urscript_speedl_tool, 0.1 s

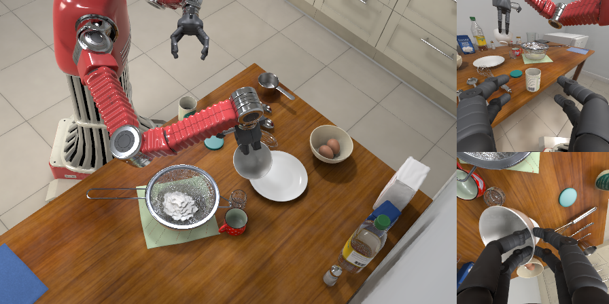R 176 1157 831, 14 97 20, -37 -13 92, 0, tips 18 -7 145, 18 6 146, -18 5 146, -18 -7 146. L -11 1206 1244, 3 24 -97, -100 0 -3, 78, tips 18 47 146, 18 -47 147, -18 -47 146, -18 47 147. Camera 2120, 9 82 56, 99 -10 0

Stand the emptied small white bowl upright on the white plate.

speedl(in_tool([-0.102, 0.011, 0.105, 0.58, 0.18, -0.38]), a=5) # right
rq_move(255) # right
set_thumb([0.000, 0.000, 0.000]) # right
set_index([0.000, 0.000, 0.000]) # right
set_middle([0.000, 0.000, 0.000]) # right
set_ring([0.000, 0.000, 0.000]) # right
speedl(in_tool([0.000, 0.000, 0.000, 0.00, 0.00, 0.00]), a=5) # left
rq_move(96) # left
set_thumb([0.000, 0.000, 0.000]) # left
set_index([0.000, 0.000, 0.000]) # left
set_middle([0.000, 0.000, 0.000]) # left
set_ring([0.000, 0.000, 0.000]) # left
